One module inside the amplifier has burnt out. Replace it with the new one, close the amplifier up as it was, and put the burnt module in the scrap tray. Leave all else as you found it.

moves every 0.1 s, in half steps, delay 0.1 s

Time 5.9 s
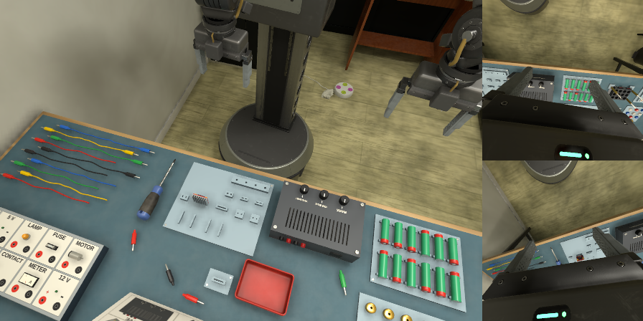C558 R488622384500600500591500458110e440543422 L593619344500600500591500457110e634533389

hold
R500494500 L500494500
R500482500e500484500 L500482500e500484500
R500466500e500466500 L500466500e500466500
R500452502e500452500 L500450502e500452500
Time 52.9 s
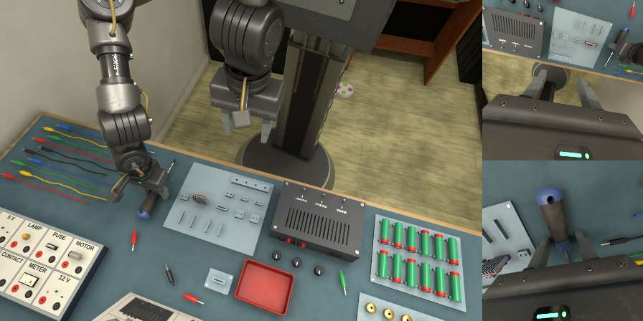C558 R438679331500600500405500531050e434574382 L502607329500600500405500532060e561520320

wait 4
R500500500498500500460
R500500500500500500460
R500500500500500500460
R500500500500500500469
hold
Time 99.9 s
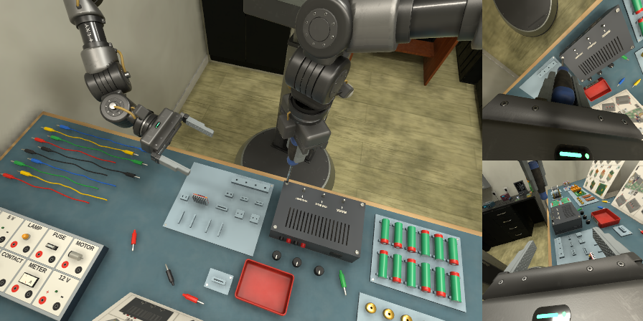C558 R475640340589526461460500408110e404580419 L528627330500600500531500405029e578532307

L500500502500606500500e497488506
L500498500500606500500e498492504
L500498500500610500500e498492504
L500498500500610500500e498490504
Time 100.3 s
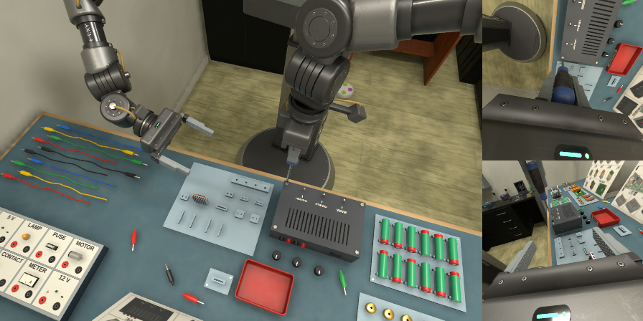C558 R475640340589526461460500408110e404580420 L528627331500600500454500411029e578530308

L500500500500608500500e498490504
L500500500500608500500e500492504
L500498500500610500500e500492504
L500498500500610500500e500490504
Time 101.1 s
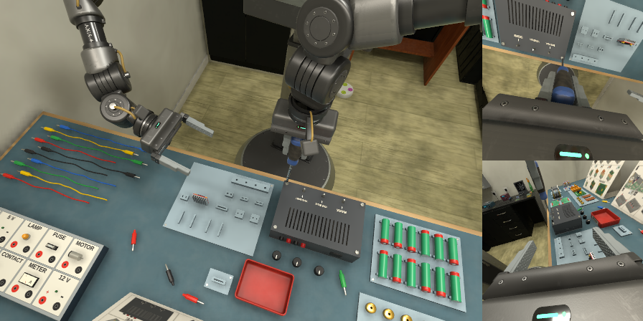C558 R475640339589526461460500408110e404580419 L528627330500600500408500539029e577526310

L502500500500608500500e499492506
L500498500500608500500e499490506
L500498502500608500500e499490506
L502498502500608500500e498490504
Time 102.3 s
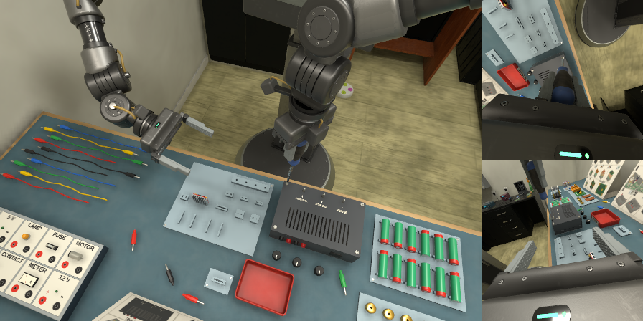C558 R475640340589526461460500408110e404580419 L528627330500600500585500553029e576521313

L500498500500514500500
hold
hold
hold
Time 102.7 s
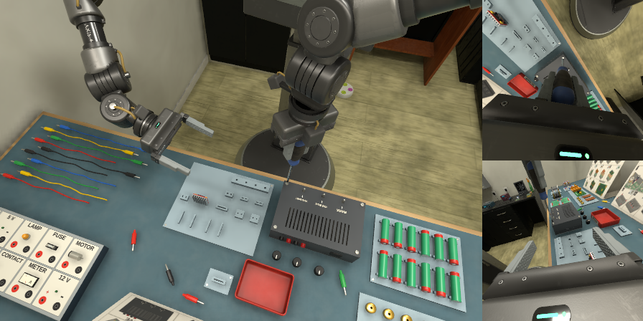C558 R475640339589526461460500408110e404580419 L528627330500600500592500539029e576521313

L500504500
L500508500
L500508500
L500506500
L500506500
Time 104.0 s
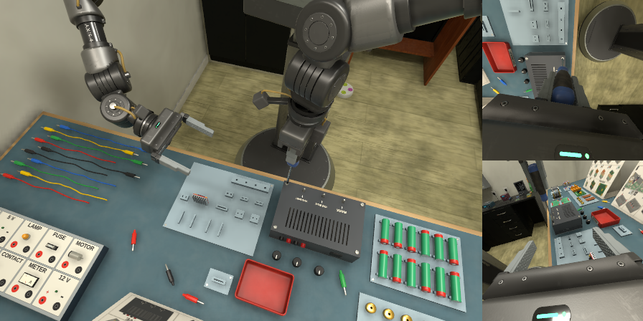C558 R475640340589526461460500408110e404580419 L528628330500600500545500589029e575523312

L500502502500388500500e503512494
L502502502500390500500e505512493
L502502502500392502500e505510493
L502504500502392502500e505510493
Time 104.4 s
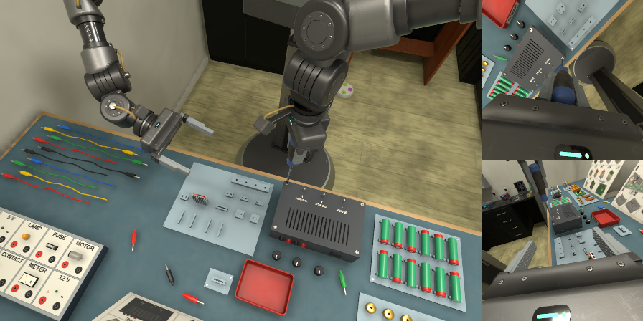C558 R475640339589526461460500408110e404580420 L528628330500600499472501596029e576525311

L500504500502390500500e505512493
L498504500502390500500e503514494
L500504502502390500500e503514494
L500504502502390502500e505514493
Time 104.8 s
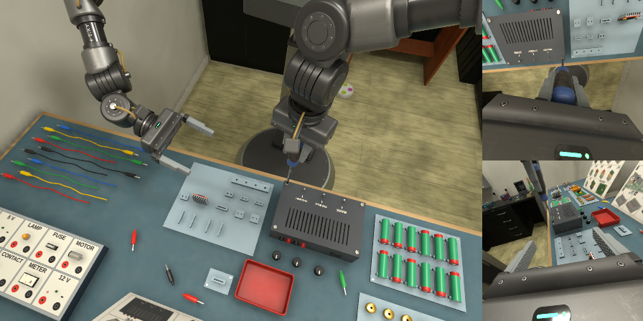C558 R475640340589526461460500408110e404580419 L528628330500600499415501552029e576527310

L500504502500390502500e505514493
L500504502502390502500e505514495
L500504500502390502500e505514495
L500504500502390502500e505514493
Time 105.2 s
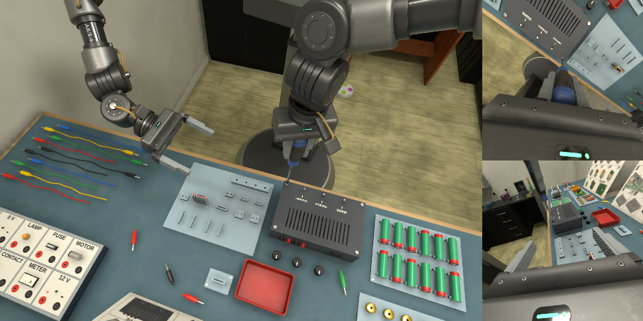C558 R475640340589526461460500408110e404580419 L528628330500600499402500481029e577528309

L500504500502390500500e505514493
L500504500502390500500e503514494
L500504500502390502500e505514495
L500504500500390502500e505512495
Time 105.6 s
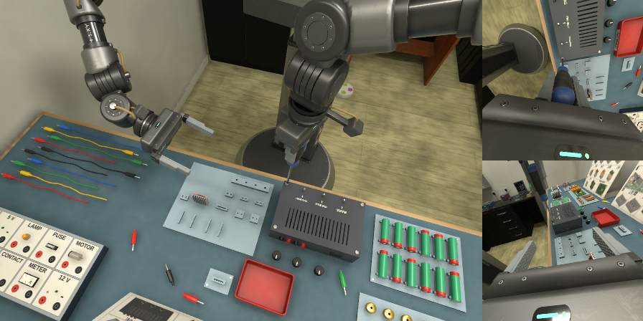C558 R475640340589526461460500408110e404580419 L528628330500600500441500420029e577530308

L500504500500390502500e503514494
L498504500500390500500e503514494
L498506498502394500500e503512494
L498504498500410502500
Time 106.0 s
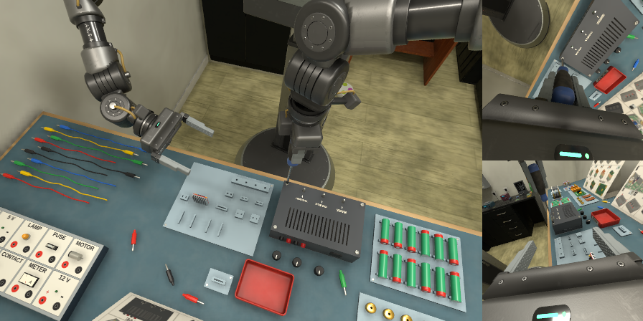C558 R475640340589526461460500408110e404580419 L528628331501600500511500401029e578532307

L500504500500434502500
L500500500500462502500
L500496498
L498492500500496500500
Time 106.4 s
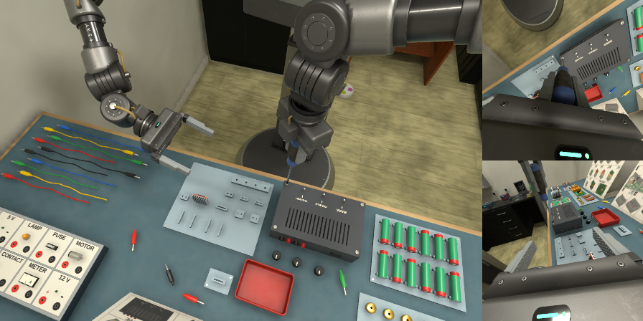C558 R475640340589526461460500408110e404580419 L528628331500600500548500412029e578533307

L498490500500502500500
L500492502500520500500
L502496502500544500500
L502498500500572500500
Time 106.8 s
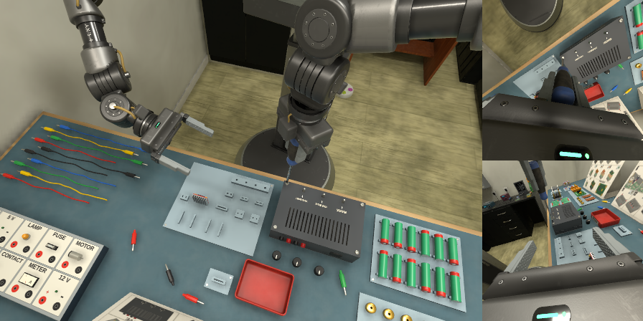C558 R475640340589526461460500408110e404580419 L528627331500600500541500409029e578532307

L500498500500594500500e499488506
L500498502500606500500e497486506
L500498504500608500500e495488505
L500498502500608500500e498490504
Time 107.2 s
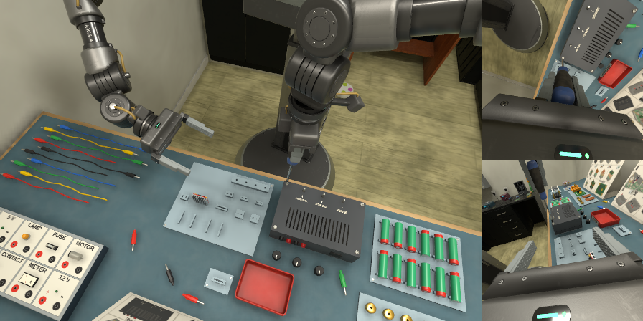C558 R475640339589526461460500408110e404580419 L528626331500600500479500402029e578531308

L500500500500608500500e500492504
L502500498500608500500e500492504
L502500498500610500500e500490504
L500498500500608502500e500490504
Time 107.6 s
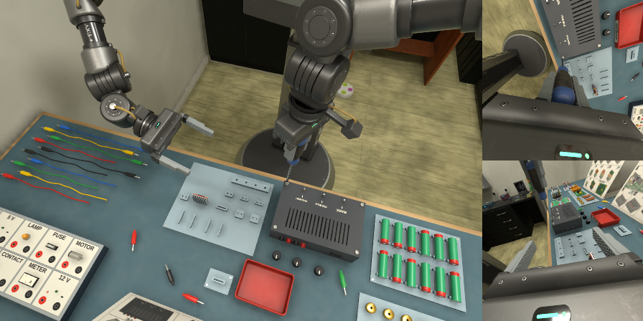C558 R475640339589526461460500408110e404580419 L528627331500600500418500442029e578529309

L500498500500608502500e500490504
L500498500500608500500e500492504
L502500498500608500500e500492504
L500500498500610500500e500492504
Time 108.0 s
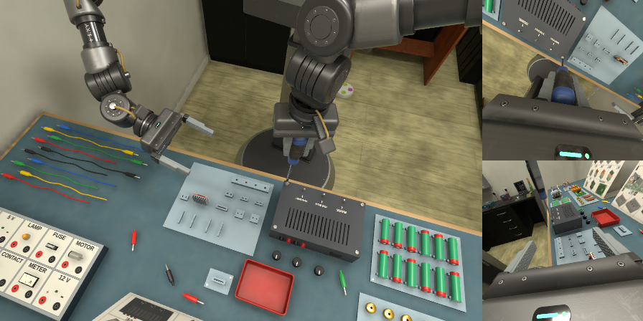C558 R475640340589526461460500408110e404580419 L528626331500600500401500512029e578527309

L500500498500608500500e498490504
L500500500500608500500e497492506
L500498500500608500500e497492506
L500498500500610500500e499492506
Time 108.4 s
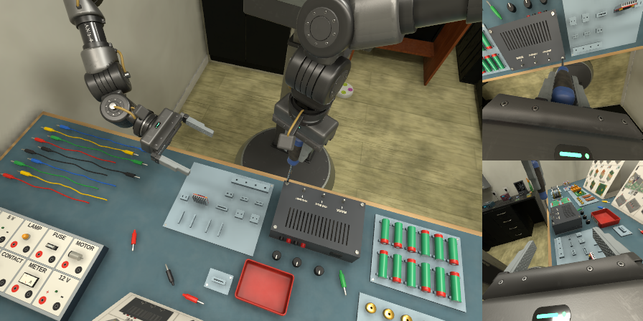C558 R475640339589526461460500408110e404580419 L528627330500600500435500576029e577526310

L500498500500610500500e498490504
L502500500500608500500e498490504
L502500502500608500500e498490504
L502500502500608500500e497492506
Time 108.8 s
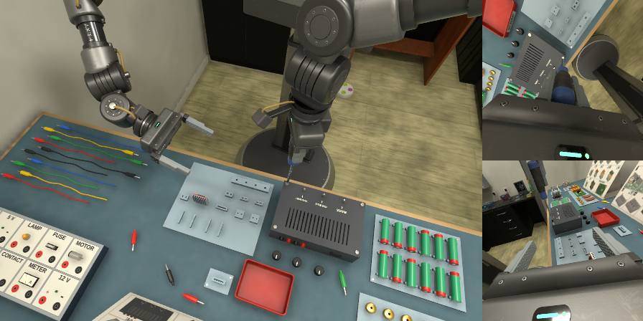C558 R475640339589526461460500408110e404580419 L528626330500600500504500600029e577524311

L500500502500608500500e497492506
L498498500500608500500e497490506
L498498500502606500500e497490506
L500498500502588500500
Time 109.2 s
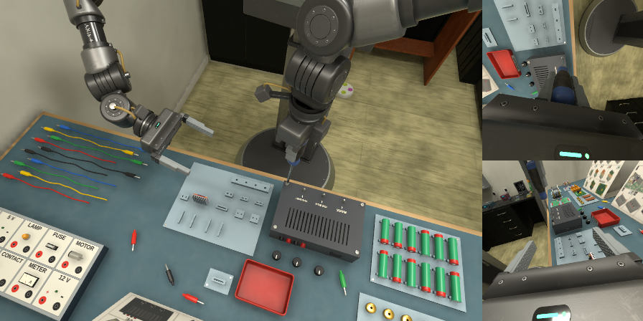C558 R475640339589526461460500408110e404580419 L528627330500600500563500578029e576522312

L500500500500566500500
L500500500500538500500
hold
L500498500500502500500
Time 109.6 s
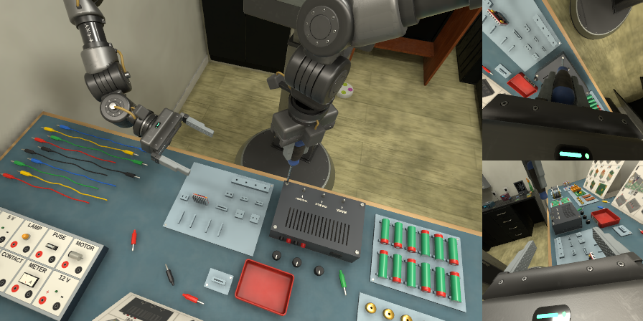C558 R475640339589526461460500408110e404580419 L528626330500600500592500539029e576521313

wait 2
L500504500
L500506500
L500508500
L500508502
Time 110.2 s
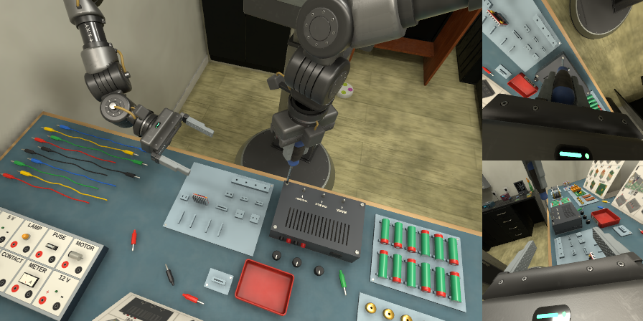C558 R475640340589526461460500408110e404580419 L528627330500600500592500539029e575522313

L502506502
L502504500500498500500
L502502500500480500500
L500502500500456500500
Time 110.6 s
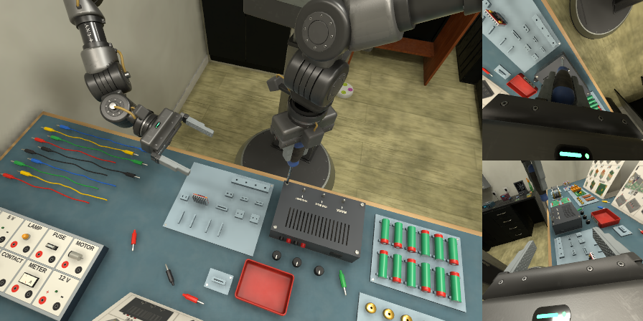C558 R475640340589526461460500408110e404580419 L528628330500600500592500539029e575522312

L500502500500428500500
L500504500500406500500e500508496
L500504500500394500500e502506496
L502504500500390500500e502508496
